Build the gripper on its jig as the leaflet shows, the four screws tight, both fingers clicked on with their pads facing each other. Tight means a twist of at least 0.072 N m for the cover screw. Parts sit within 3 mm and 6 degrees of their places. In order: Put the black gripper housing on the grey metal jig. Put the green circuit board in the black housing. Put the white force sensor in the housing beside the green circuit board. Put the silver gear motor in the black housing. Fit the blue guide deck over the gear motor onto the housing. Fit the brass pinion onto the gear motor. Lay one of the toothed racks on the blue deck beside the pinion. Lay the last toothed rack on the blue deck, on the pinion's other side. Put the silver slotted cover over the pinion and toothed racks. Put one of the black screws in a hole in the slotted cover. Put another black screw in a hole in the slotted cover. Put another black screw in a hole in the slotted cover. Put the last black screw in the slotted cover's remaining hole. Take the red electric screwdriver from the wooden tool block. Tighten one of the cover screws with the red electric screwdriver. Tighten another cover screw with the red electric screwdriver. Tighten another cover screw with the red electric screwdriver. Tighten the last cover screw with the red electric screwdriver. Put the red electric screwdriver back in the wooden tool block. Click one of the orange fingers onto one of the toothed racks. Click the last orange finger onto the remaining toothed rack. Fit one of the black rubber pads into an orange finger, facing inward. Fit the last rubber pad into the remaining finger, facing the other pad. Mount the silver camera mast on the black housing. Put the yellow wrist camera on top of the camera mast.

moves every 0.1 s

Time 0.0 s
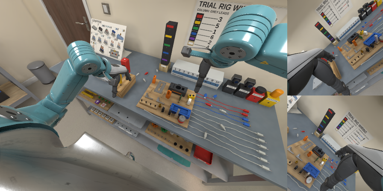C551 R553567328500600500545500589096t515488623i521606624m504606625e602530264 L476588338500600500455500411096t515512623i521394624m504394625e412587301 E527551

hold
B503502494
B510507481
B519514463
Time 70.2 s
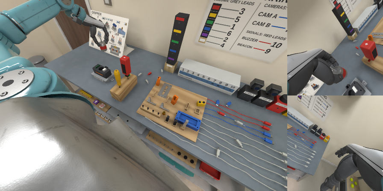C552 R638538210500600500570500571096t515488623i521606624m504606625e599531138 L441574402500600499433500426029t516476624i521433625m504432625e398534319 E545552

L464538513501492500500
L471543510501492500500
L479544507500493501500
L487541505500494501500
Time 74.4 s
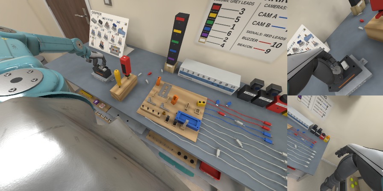C552 R638538210500600500570500571096t515488623i521606624m504606625e599531138 L426619407495600502447499415029t516476624i521433625m504432625e402537325 E545552

hold
L500500500
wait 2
L500501500t500492499i500505499m500503499
Lt499500500i500500501m500501500
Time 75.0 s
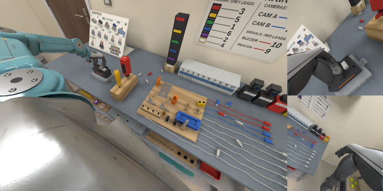C552 R638538210500600500570500571096t515488623i521606624m504606625e599531138 L426619407495600502447499415029t516476624i521433625m504432625e402537325 E545552

Lt500501500i500499500m500499500
Lt500501500i500498500m500498500
Lt500501500i500497500m500497500
Lt500502500i500496500m500497500
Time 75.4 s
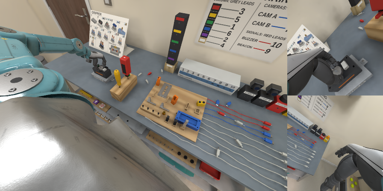C552 R638538210500600500570500571096t515488623i521606624m504606625e599531138 L426619407495600502447499415033t515478624i521432625m504430625e402537325 E545552

Lt500508500i500488501m500491500
Lt500513500i500480500m500486500
Lt500517500i500473499m500483500
Lm500487500
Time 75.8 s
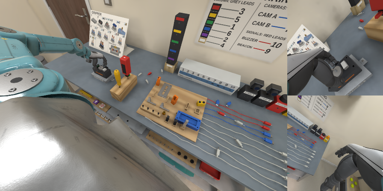C552 R638538210500600500570500571096t515488623i521606624m504606625e599531138 L426619407495600502447499415054t515487625i521418625m504419626e402537325 E545552

Lt500507500i500494500
Li500503501
Li500505501
hold
